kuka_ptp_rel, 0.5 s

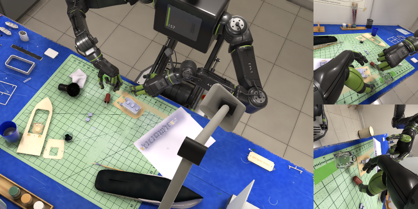R joints 64 56 -58 108 105 -64 -79, 467 -151 817, 46 19 -87, -38 92 0, 39, tips 15 20 124, 23 74 125, 6 74 125, -10 40 66, -21 39 60. L joints 73 41 -68 126 57 -55 93, 422 -29 889, -13 -72 -68, -99 17 0, 66, tips 15 -6 125, 24 -87 126, 6 -87 125, -10 -40 66, -21 -39 60. Torso joints 245. Camera 1150 333 2110, -48 -18 -86, -48 88 8

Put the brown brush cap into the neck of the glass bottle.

R: PTP_REL {A1 -2.26, A2 -1.99, A3 -0.98, A4 -2.86, A5 -1.69, A6 1.62, A7 -2.55}
R: GRIP(30.1)
R: SET_thumb({thumb_x 0.1, thumb_y 3.0, thumb_z 0.6})
R: SET_index({index_x 0.0, index_y -3.1, index_z -0.5})
R: SET_middle({middle_x 0.0, middle_y -2.5, middle_z -0.5})
R: SET_ring({ring_x 0.1, ring_y 0.0, ring_z 0.2})
R: SET_little({little_x -0.7, little_y 0.0, little_z 1.0})
L: GRIP(66.5)
